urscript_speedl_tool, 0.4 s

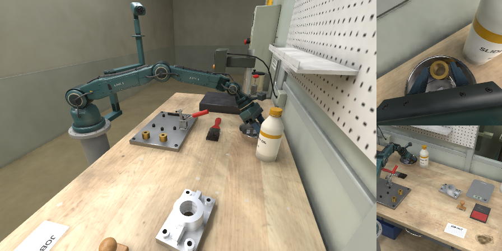R 311 368 631, 56 72 -42, -60 0 -80, 50. Camera 413, -1 47 89, 100 2 0

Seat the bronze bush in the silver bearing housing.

speedl(in_tool([0.000, 0.000, 0.000, 0.00, 0.00, 0.00]), a=5)
rq_move(185)
